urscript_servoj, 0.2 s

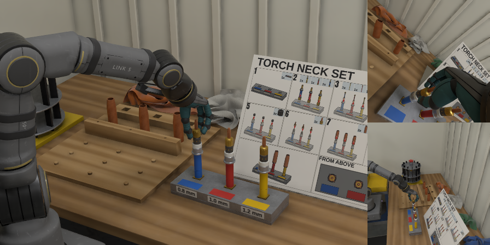R joints -47 -4 -73 115 12 32 -25, 453 -159 152, -1 0 -100, 98 -17 -1, 23, tips 13 22 105, 17 58 105, 3 57 105. Torso joints 470. Base. Camera -610 -789 792, 76 47 -45, 51 -86 -5
servoj([-0.8186, -0.0761, -1.2717, 2.0002, 0.2021, 0.5610, -0.4373])
rq_move(181)
set_thumb([0.013, 0.022, 0.105])
set_index([0.017, 0.058, 0.105])
set_middle([0.003, 0.057, 0.105])
set_torso([0.470])
set_base([0.000, 0.000, 0.0000])

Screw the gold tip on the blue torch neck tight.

servoj([-1.1811, -0.1431, -1.6547, 1.9556, 0.3048, 0.6296, -0.7485])
set_base([0.000, 0.000, -0.0001])
